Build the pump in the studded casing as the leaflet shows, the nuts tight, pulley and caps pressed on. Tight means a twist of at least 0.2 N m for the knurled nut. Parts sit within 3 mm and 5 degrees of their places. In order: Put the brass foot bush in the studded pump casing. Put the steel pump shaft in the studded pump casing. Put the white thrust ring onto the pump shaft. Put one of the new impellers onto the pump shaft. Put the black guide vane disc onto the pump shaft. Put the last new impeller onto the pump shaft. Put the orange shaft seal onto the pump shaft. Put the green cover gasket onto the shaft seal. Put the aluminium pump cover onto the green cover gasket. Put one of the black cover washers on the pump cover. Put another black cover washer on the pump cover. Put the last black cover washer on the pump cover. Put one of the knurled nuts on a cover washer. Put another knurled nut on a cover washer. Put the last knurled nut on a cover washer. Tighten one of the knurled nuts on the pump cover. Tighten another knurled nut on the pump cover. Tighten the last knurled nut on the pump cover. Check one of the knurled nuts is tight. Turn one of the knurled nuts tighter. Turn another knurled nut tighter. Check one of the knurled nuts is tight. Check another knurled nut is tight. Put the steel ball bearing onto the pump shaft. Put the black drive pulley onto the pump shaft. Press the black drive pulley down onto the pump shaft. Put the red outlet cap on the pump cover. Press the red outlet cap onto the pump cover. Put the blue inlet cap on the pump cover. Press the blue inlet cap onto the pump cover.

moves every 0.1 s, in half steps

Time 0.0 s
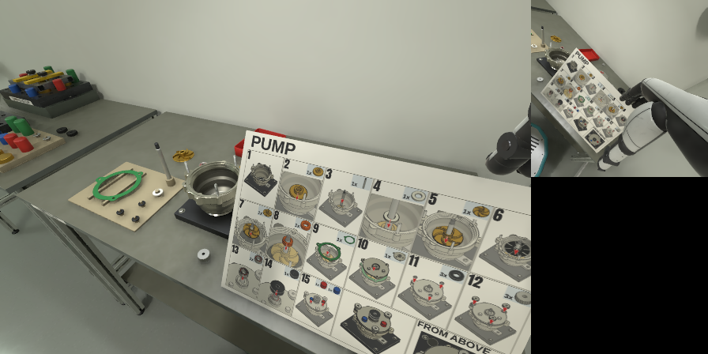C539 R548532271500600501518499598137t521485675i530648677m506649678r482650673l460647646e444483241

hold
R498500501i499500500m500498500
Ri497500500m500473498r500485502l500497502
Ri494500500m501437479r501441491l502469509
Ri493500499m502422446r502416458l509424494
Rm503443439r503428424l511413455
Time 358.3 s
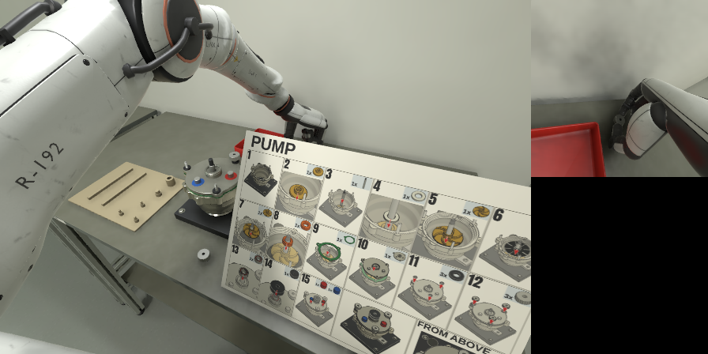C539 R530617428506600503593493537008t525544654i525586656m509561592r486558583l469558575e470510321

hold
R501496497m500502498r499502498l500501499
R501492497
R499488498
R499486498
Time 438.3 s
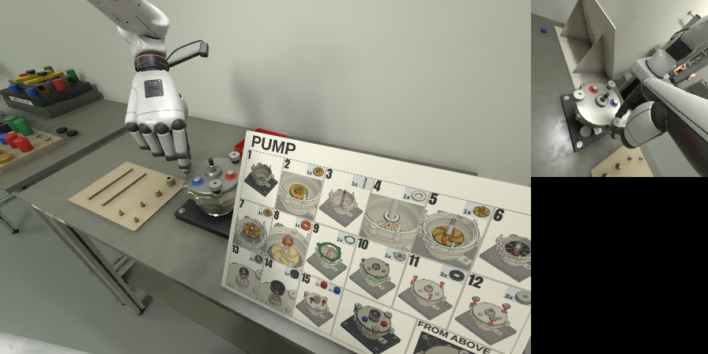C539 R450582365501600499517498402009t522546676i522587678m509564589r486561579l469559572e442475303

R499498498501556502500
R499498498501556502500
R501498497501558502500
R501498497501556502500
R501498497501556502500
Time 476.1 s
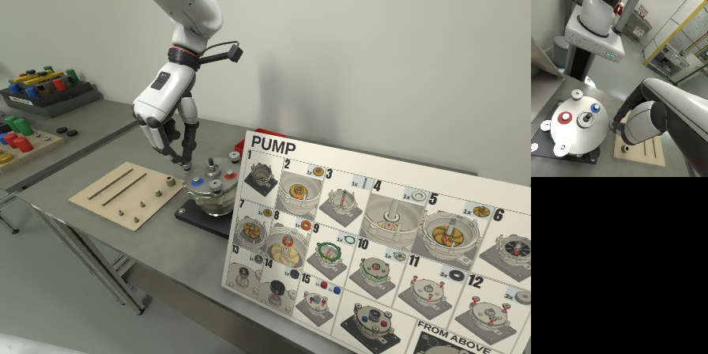C539 R449579366500600499438499422000t522557674i524573675m509564589r486561579l469559572e453474301

hold
hold
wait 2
Rt502520492i502484493
Rt503526489i504478489
R502504499501506502500t503527488
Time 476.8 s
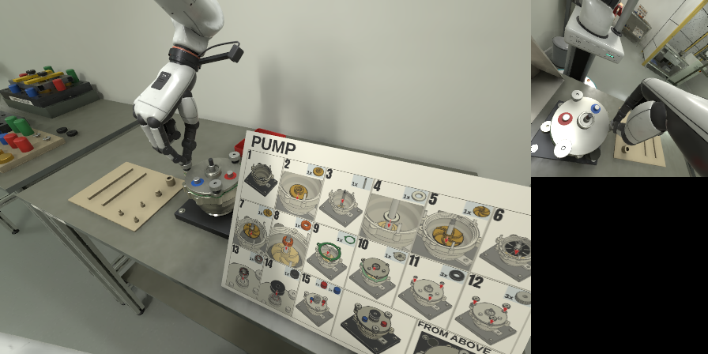C539 R449579365500600498437499423000t521557674i524572675m509564589r486561579l469559572e453474301

R502504499501514502500t504528488i505477488
R502502499501514502500
hold
R502502499
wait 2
R502500499t505524489i504480490m500499501r500500501l500500501
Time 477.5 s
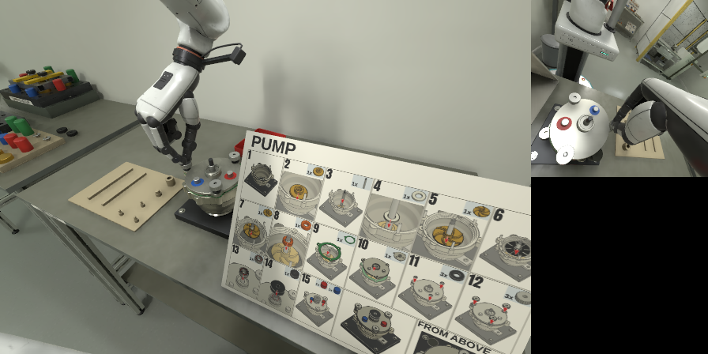C539 R449579365499600498431498428000t520558674i524572675m509564589r486561579l469559572e454473300

R502498499t503511496i501493497m500498507r500498506l501498505
R502496499t502491501i498512502m500501510r500496512l501497510
Rt501479503i497523503m500499513r500498508l500498507
Rt502476503i497526503m500499510r500499508l500499507
Rt500485502i498517502m500500503r500500505l500499504
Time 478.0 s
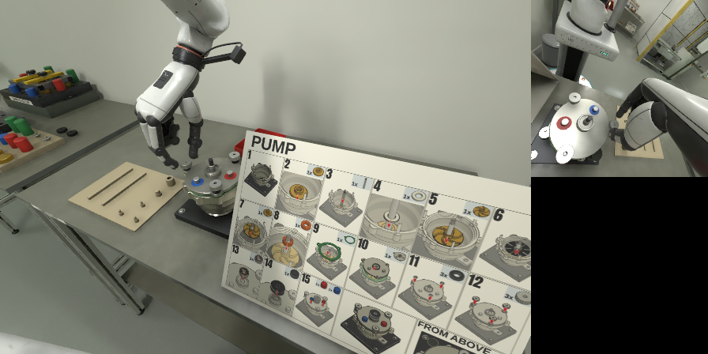C539 R449579366499600498431498428020t521538677i521595677m509562604r486558591l470556583e454473300

Rt500496500i499504501m500499502r500499504
Rt500501500
R499502498501490502500i500498500m500499502
R499504498501478502500t500501500i500498500
R500506500500470500500
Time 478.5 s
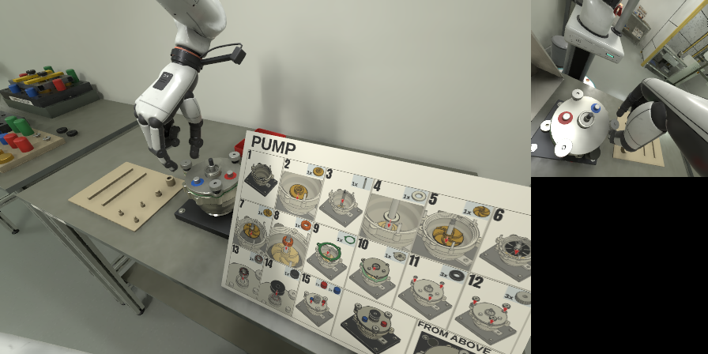C539 R449579366498600499440498420020t521537677i521596678m509562605r486557594l470555585e454474301

R500508500500468500500i500499500
R499508498500466500500
R499508498501466497500
R501508497499466498500
R501508497499464498500
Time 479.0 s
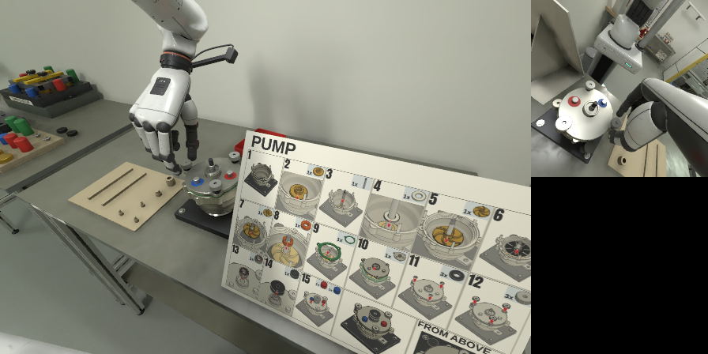C539 R449582366498600498469498405020t521537677i521595678m509562605r486557594l470555585e450477304

R501506497500464500500
R501502497500464500500
R501500497499470498500
R501500497499478498500
R501500497499488498500
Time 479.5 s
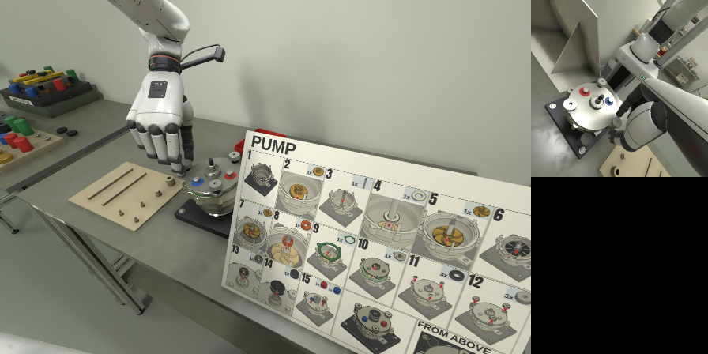C539 R449583365499600498496498400020t521537677i521595678m509562605r486557594l470555585e446477305

hold
hold
Rt500505500i500494500
hold
Ri500494500
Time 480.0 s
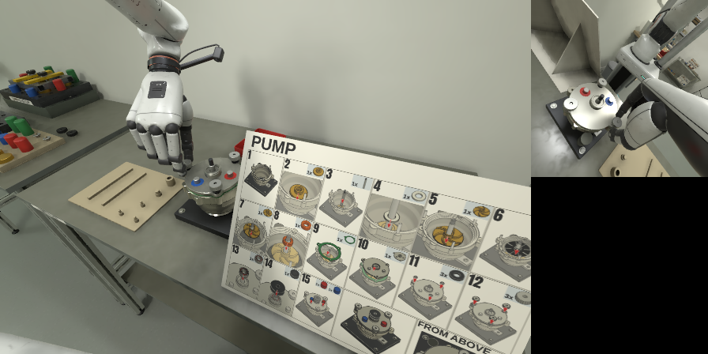C539 R449583365500600498497498400013t521542677i521590678m509562605r486557594l470555585e445477305

Rt500504500i501494500
Rt500504500i501494500
Rt500499500i500498500
Rt501513497i502486496m500500498r500500498l500500498
Rt502522493i504478492m500499495r500500496l501500496
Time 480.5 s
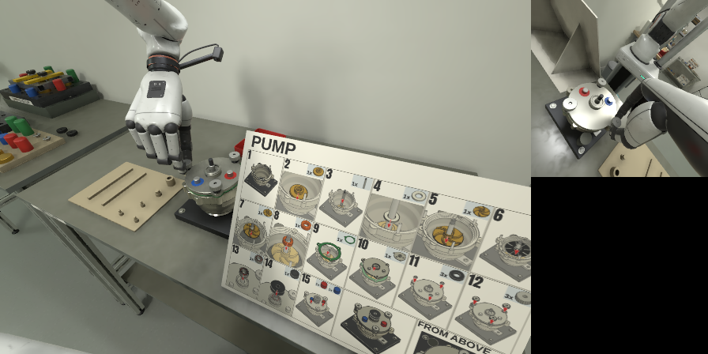C539 R449583365500600498497498400007t521545676i522584678m509562605r486557593l470555584e445477305

R504500498502504499500t501520495i503481494r500500496
R504498498504512498500t502520494i503480493m500500495r500500496l501501496
R504498500502522499500t503523492i504477491m500500495r500500496l501501496
R504500500500530500500t505527491i505473489r500501496
R504500498500526500500t506530489i506470487m500500496r500501496l500500497
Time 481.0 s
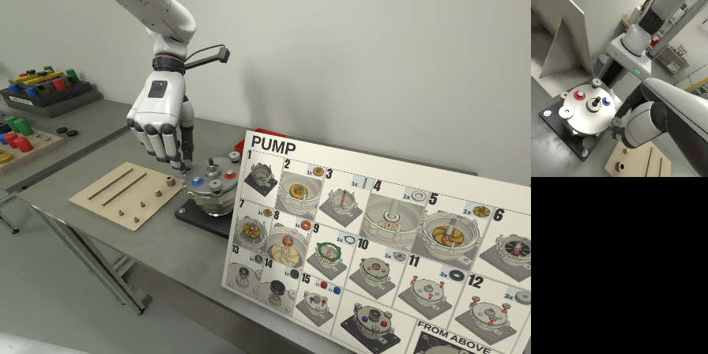C539 R449583366500600498479498402004t518547676i524583678m509561597r486557586l471557577e447477305

R504498498503514501500t508533487i506466485m500500496r500501496l500500497
Rt506535487i502465484m500500496r500501496l500501497
Rt510531488i495467484m500500496r499501496l500501497
Rt513531488m500501497l500501498
Rm500501497r499502498l499501498
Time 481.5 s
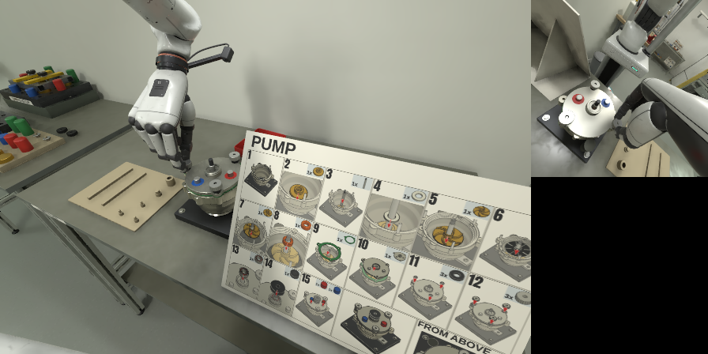C539 R449582365500600499475499403000t511551674i523582677m509562591r486559581l470558573e448477304

R498504501500500500500m500502498l500502499
Rt512531488r500502499l500502499
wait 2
Rt510531488i506466484
hold
Rt506517495i503480493
Rt500501500i499498500
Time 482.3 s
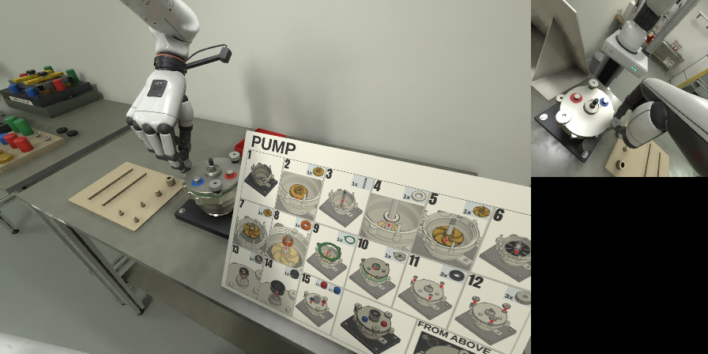C539 R448582365500600498475498403000t512551674i525582678m509564589r486561580l469560572e448477305

Rt500499500i498501500
Rt501498500i499501499
Rt501498500i499501499
Rt501497500i499501499
Rt505491501i499507500m500500503r500499502l500499502
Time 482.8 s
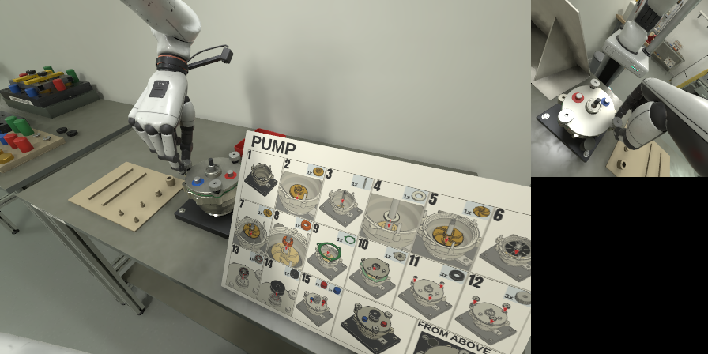C539 R449583366500600498476499403006t511548674i522586678m509564589r486561580l469560572e448477305

Rt508488502i499510500m500501506r500499506l501497507
Rt508491502i499510500m500499506r500498505l500498505
Rt505496501i500504500m500498510r500498509l501496505
R501498497500494500500m499499506r500499505l501499506
R501498497500478500500t501501500m499501505r500501505l501499506
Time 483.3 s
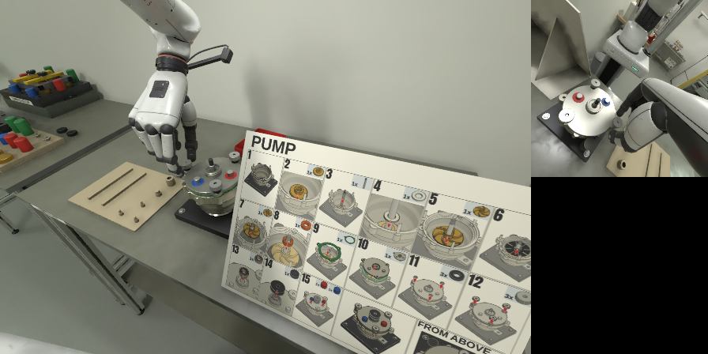C539 R449583366500600499477499403021t520537676i522596678m509562600r486558589l470555580e448477305

R499498498500466500500m500500503r500500503
R499498498500464500500m500500503l500500502
R502498499500472500500m500500503r500499502
R502500499500486500500m500500503r500499502
R504498498501496497500
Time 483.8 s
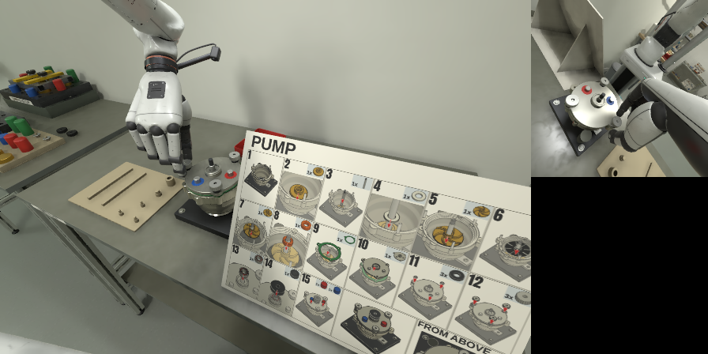C539 R449583366499600499503499400020t521538676i522596678m509562604r486558593l470555584e445477304

hold
Rt500504500i499497500
hold
Ri500496500
Rt500503500i500496500
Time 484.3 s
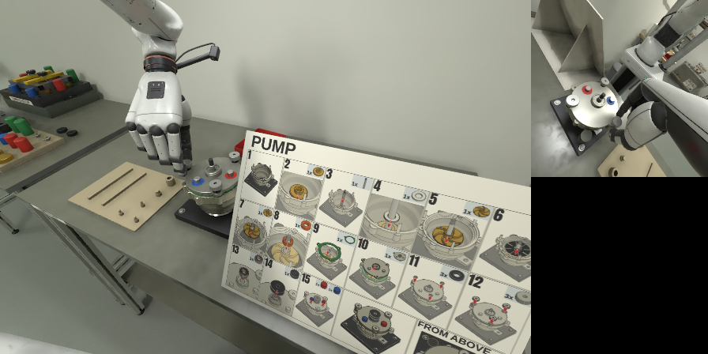C539 R449583366500600499503499400015t521541676i521593678m509562605r486557594l470556584e444476304

Rt500503500i500496500
Rt500503500i500496500
Rt500503500i500495500
Rt500503500
R504500498t500504500i500495500
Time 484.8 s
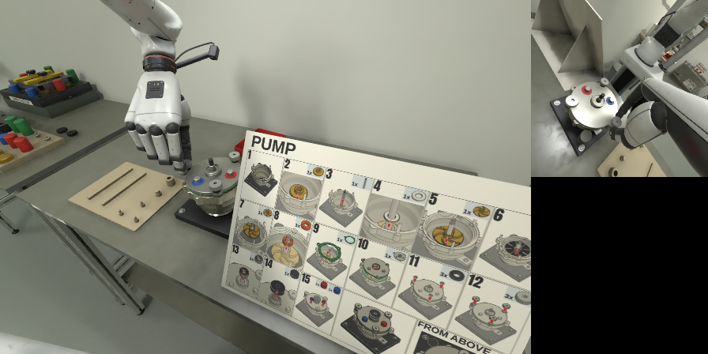C539 R449582366501600499503499400009t521545677i522588678m509562606r486557594l470556584e444476304

Rt500504500i500499500
Rt501503499i501496499
Rt502511497i502488496m500500496r500500497l500500497
Rt503518494i504480493m500499495r500500496l501500496
Rt503521493i504478492r500500496l501501496
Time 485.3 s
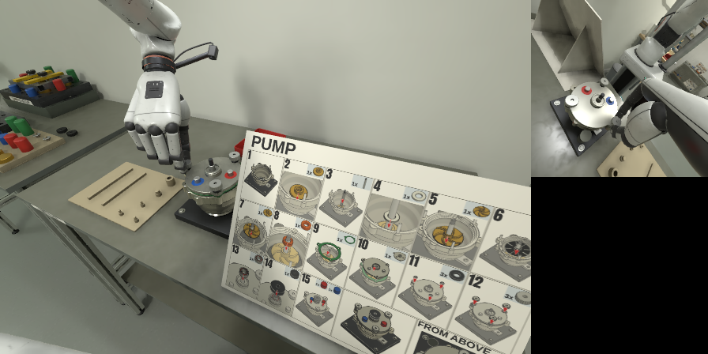C539 R449582366501600499503499400003t520549676i523584678m509562603r486557592l470556582e444476304

Rm500500495r500500496l501501496
R508500498500508500500m500500495r500500496l501501496
R506500499500522500500r500501496
R506500499500524500500m500500496r500501496l500501497
R506498499500514500500m500500496r500501496l500501497
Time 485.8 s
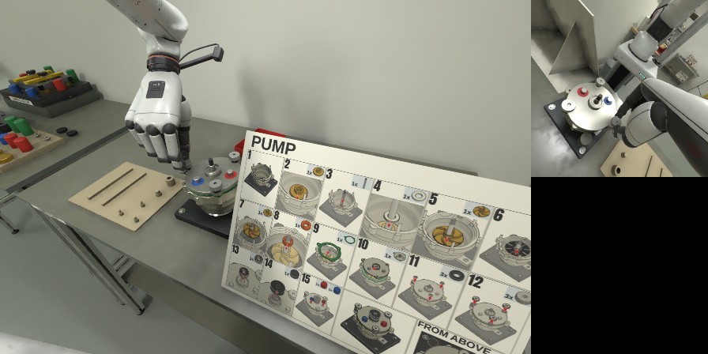C539 R449583366500600498491498400000t516551675i524583677m509562596r486558585l471557577e446477305

hold
Rt507517495m500500496r500501496l500501497
R508502498502500499500
Rm500501497r500501497
Rm500502498r499502498l499501499
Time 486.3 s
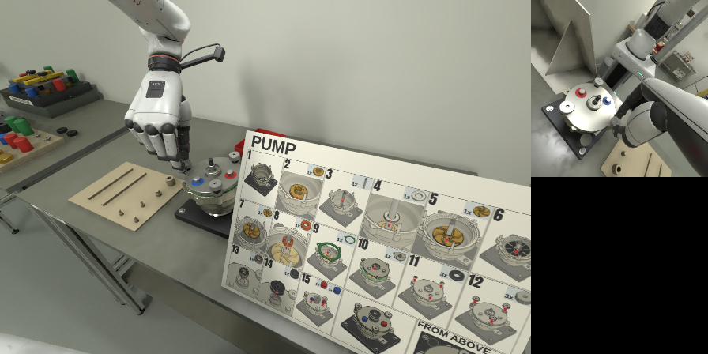C539 R448583365500600498489499401000t516551675i524583677m509562590r486559580l470558573e446477305

R508500498502508499500
R508500498502522499500
R506500499500526500500
R506500499500514500500
hold
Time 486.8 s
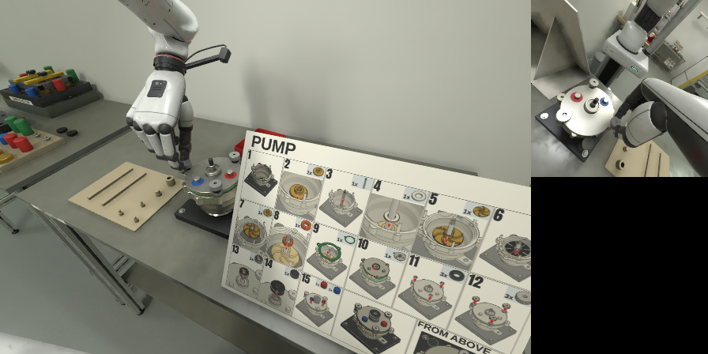C539 R448583366500600498476498403000t514552674i524582677m509564589r485561579l469559572e448477305

hold
R506500499502516499500
R504500500500530500500
R504500500501522502500
R504500500503508501500t512516495
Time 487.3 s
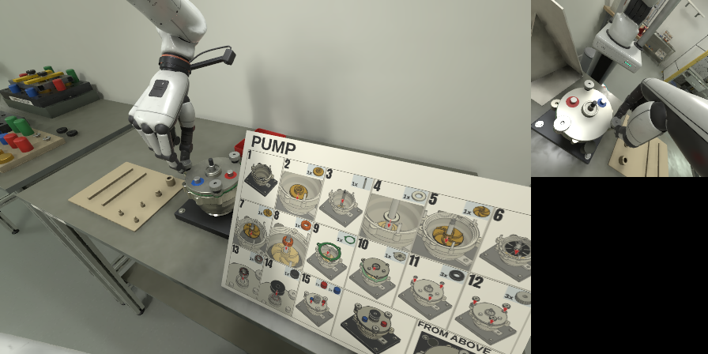C539 R448583366500600498463498407000t513553674i524582677m509564589r485561579l469559572e449477305

hold
hold
Rt508512497i501485495
Rt501504499i500495499
Rt498499500i501501500
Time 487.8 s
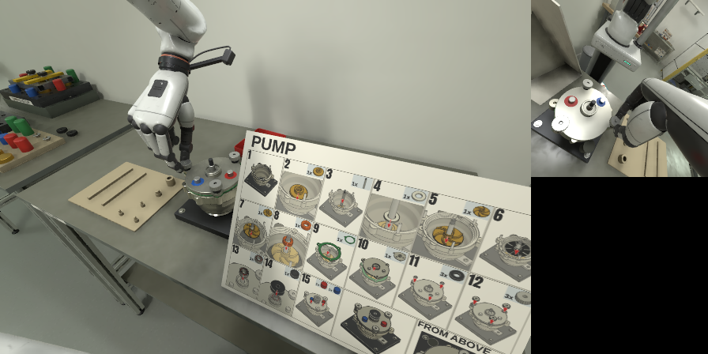C539 R448583366500600499463499407000t515553674i523582677m509564589r485561579l469559572e449477304

Rt499498500i501501500
Rt500497500i501501499
Rt501497500i500501499
Rt502493501i500504500m500499502r500499502l500499502
Rt506487501i499509500m500499508
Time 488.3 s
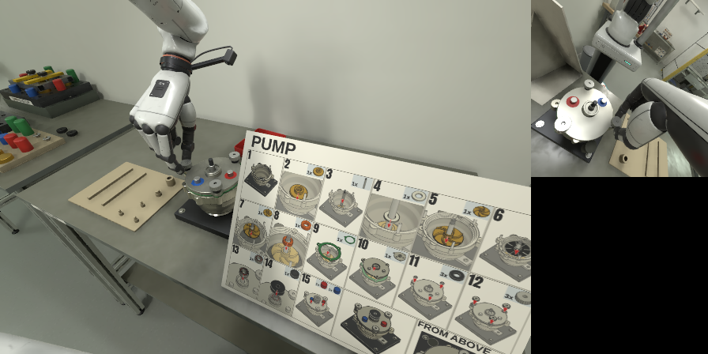C539 R449583366500600499462499407007t513548674i523588677m509564589r485561579l469559572e450477304

Rt509486502i498511500m500497511r500497509l500499506
Rt506492501i498506500m499498511r500498506l502496506
Rt503498501m499500508r501496507l501498508
R501490497m500500503r501498505
R501482497m500501503l500501504
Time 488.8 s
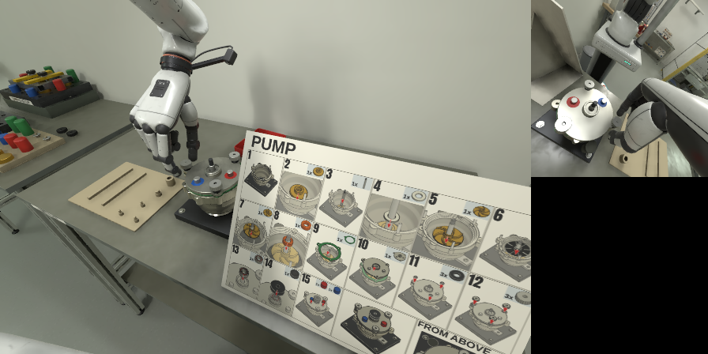C539 R449582366500600499462499407022t521536676i521597678m509561603r486556589l470556582e450476304

R500474500500494500500r500500503l500500503
R501474502500490500500r500501503
R500482500
R502494499500498500500m500500501
hold
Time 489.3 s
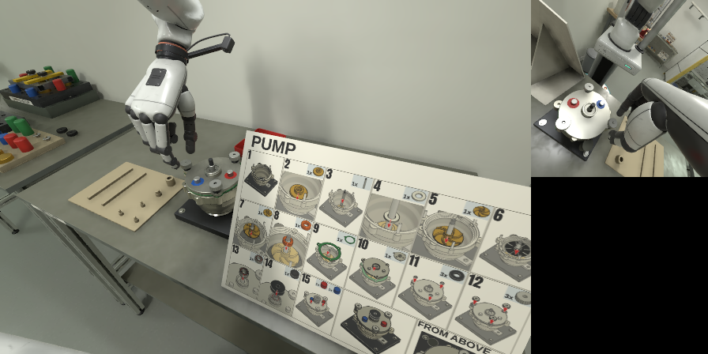C539 R449577366500600499467499406022t521536676i521597678m509561605r486557594l470556585e449475303

R501498497
R501498497500498500500
R500496500500494500500
R502496504500490500500
R505496504500482500500
R505494506500476500500
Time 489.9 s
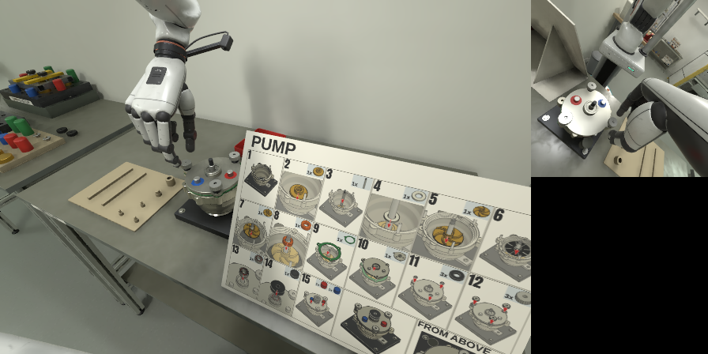C539 R449577367500600499475499403022t521536676i521597678m509561605r486557594l470556585e448476304

R505492511499472498500
R508492512499468498500
R508492512500466500500
R507490510500466500500
R509492509499466498500
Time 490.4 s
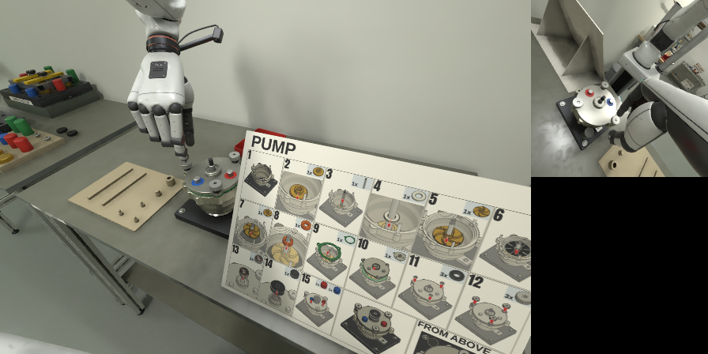C539 R451575371499600499506499400022t521536676i521597678m509561605r486557594l470556585e445478305

R511494508501466497500
R511494508501466497500
R510494506500464500500
R510494506500464500500
R510494506501466497500
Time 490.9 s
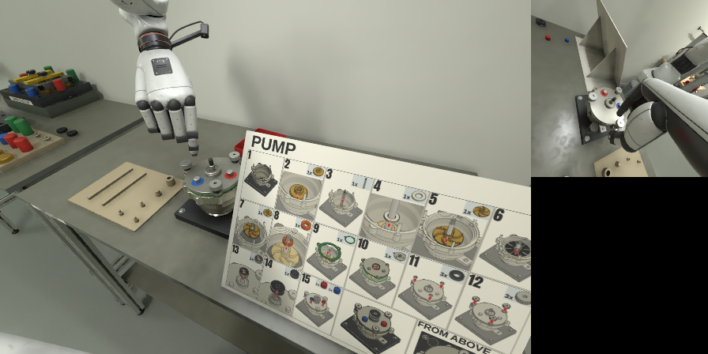C539 R454573373500600499539499408022t521536676i521597678m509561605r486557594l470556585e442476304

R510496506501468497500
R511498503500466500500
R513498503500466500500
R514496502502466499500t501501500i500499500
R514498502502466499500t501504499i501497499m500501500
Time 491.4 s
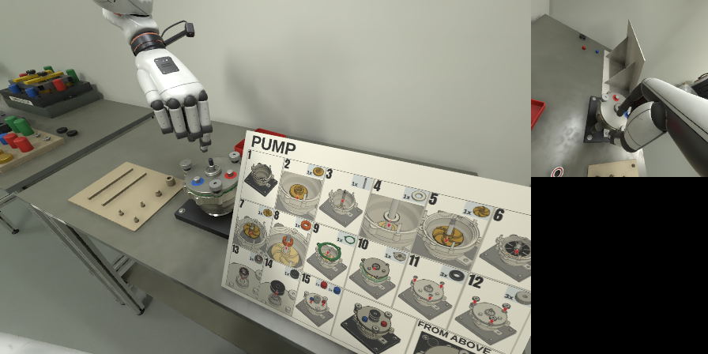C539 R457573375500600499567499426022t521537676i521597678m509561605r486557594l470556585e440473300

R514496502502466499500t500501500i500499500
R516498501502466499500t500505499i500496499m500500499r500501499l500500499
R516498501500466500500t501511498i501489498m500500496r500501496l501500496
R516498501499466498500t502519495i503482495m500500495r500500496
R516496501501468497500t500496501i499503501m500500502r500500502l500500501
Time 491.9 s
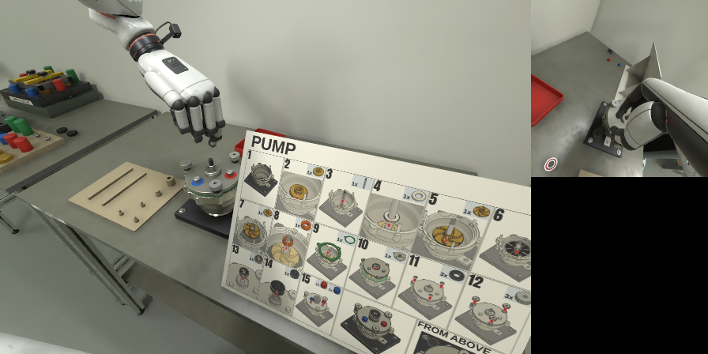C539 R461573376501600499588499452004t522549674i523586675m509562601r486557590l470556581e440468294

R518496500502466499500m500500503r500500503
R520496499502466499500
R520496499502466499500m499500501
R518496500500466500500
R520498499500468500500
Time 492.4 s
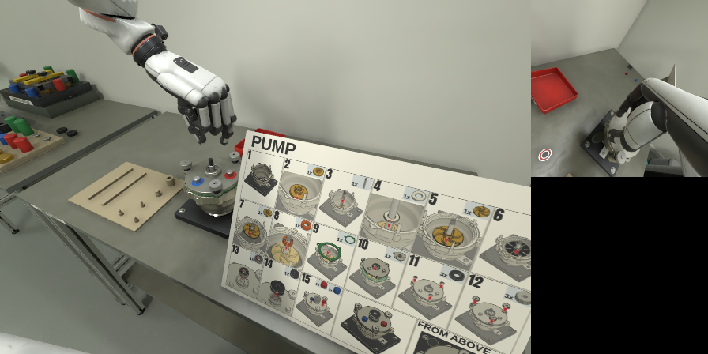C539 R466573376501600500599499483019t521538676i521595678m509562605r486557593l470556584e441462286

R521498496502468499500
R520498494502466499500
R518498495502466499500
R516498496503466501500
R518496495503466501500
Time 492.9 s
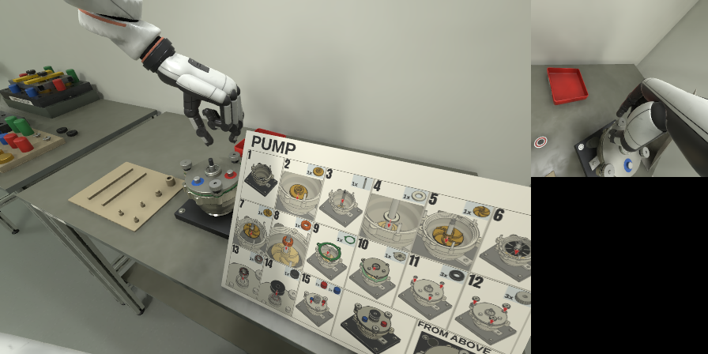C539 R471573376501600500599499516019t521538676i522595678m509562605r486557593l470556584e443458277

R517496494502468499500
R515498494500468500500t500501500i500499500
R517498494500466500500t500504500i500498500
R518498491502466499500t500501500i500499500
R519500488503466501500t500503500i500498500
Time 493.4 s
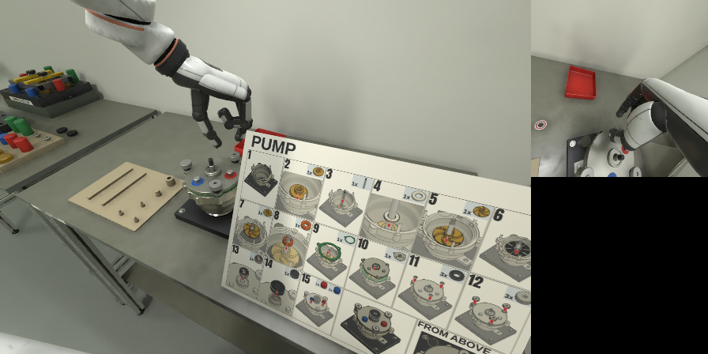C539 R476573375501600500588499547016t522541676i522594678m509562605r486557593l470556584e446454268

R518502486503466501500t500499500i500501500
R514502484502466499500i499500500
R511504483502468499500
R506504486501472502500
R503506489501476502500
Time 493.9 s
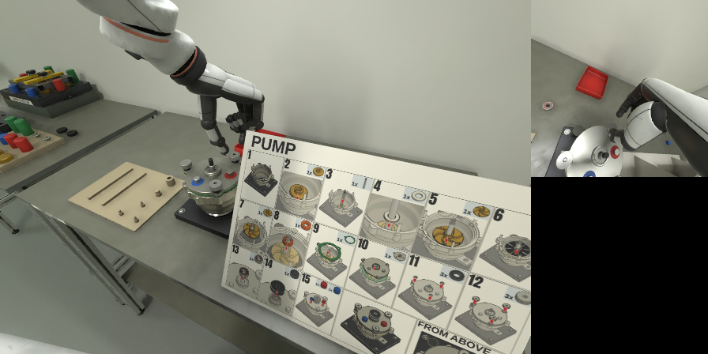C539 R479575372500600501569499573017t522540676i521594678m509562605r486557593l470556584e448452260

R502512490500484500500
R498516492500490500500
R499510494
R501502497
hold
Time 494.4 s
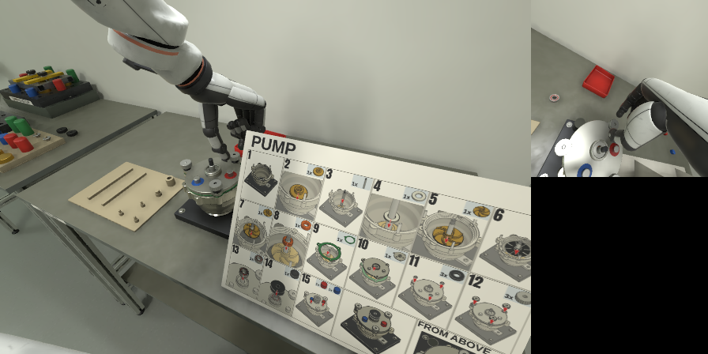C539 R479577371500600501562499579017t522540676i521594678m509562605r486557593l470556584e448452260

hold
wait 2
R501502497
R501506497
R501510497
R501512497
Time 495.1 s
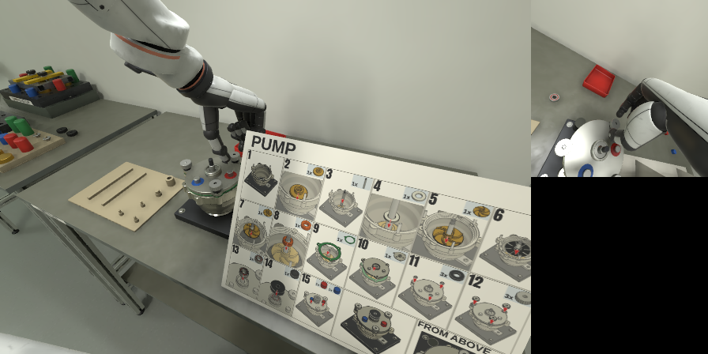C539 R479579371500600501562499579017t522540676i521594678m509562605r486557593l470556584e448452260

R501512497
R501510497
R501506497
R499502498
R499500498
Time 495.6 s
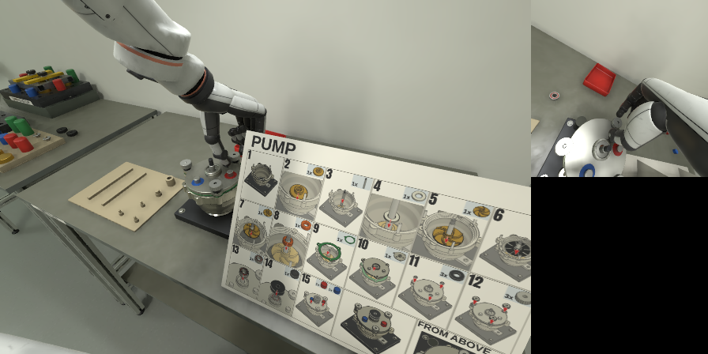C539 R479581371500600501562499579017t522540676i521594678m509562605r486557593l470556584e449453262

hold
hold
Rt500504500i500496500
hold
Rt500504500i500496500
Rt499504500i500495500
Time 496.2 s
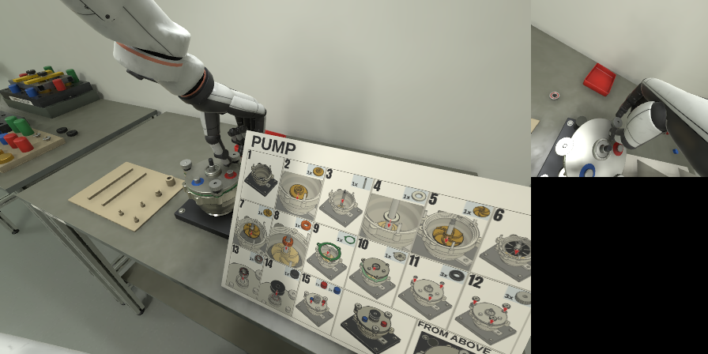C539 R479581371500600501562499579012t522543677i522591678m509561605r486557593l470556584e449453262

Rt500499500
Ri500495500
Rt500503499i500497499
Rt501510498i501492498m500500498r500500498l500500498
Rt501515497i502487496m500500495r500500496l501500496
Rt501515496i502486495l501501496
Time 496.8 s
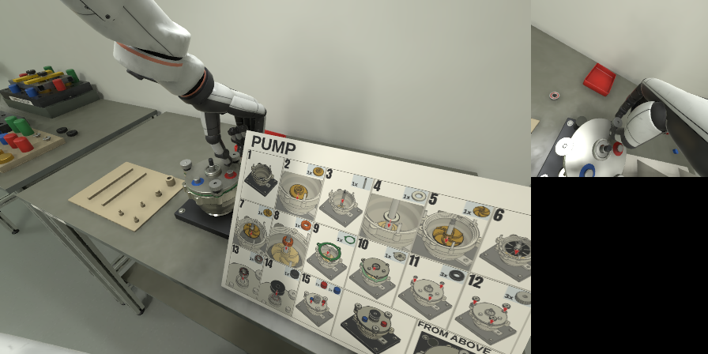C539 R479581371500600501562499579008t521545677i522587678m509562602r486557590l470556581e449453262

R501498497500506500500t501515496i502485495m500500495r499500496l501501496
R501498497500518500500t501515496m500500496r499500496l501501497
R501498497500534500500m500500496r500500496l500501497
R499500498500548500500m500500496r500501496l500501497
R499500498500556500500i502486496m500500496r500501496l500501497
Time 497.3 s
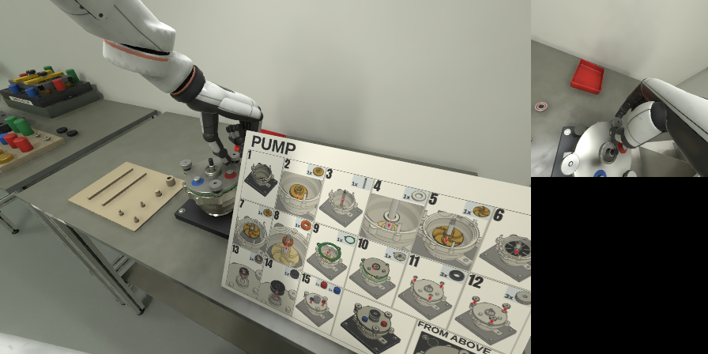C539 R479582370500600501582499557008t521545676i522587678m509562596r486558585l470558576e447454265

R499500498499556498500m500500496r500501496l500501497
R499500498499556498500t502515496m500500496r500501496l500501497
R500500500499556498500m500500496
R502500499498558501500m500501497r499502498l500501498
R500500500498558501500
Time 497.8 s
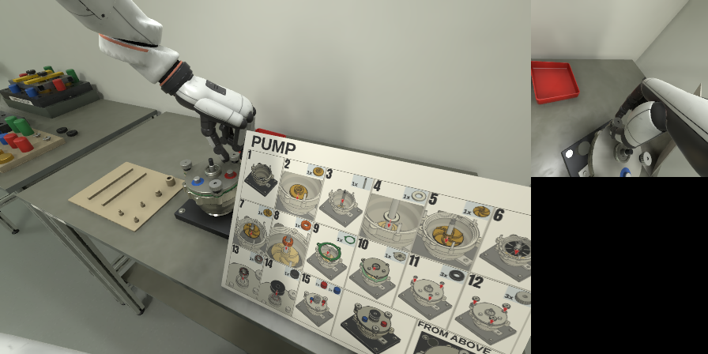C539 R479582370501600501600499505009t521545676i522587678m509563590r486559580l469559572e445458277

R500500500498558501500
R500500500498556501500
R502500499498558501500
R502500499498558501500
R501500497498558501500
